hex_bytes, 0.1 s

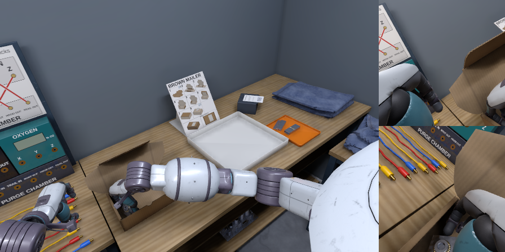R -312 783 590, 1 100 0, -79 1 62, 25, tips 23 26 134, 25 88 135, 9 56 79. L -431 622 491, -1 89 45, 30 43 -85, 30, tips 21 -23 153, 22 -93 154, 9 -54 93. Base. Camera 808, -5 57 82, 100 9 0

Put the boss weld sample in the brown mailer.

7FE80483D800800800EA3800800800800800800800800800800800800800800800BF1800800800800800800800800800800800800
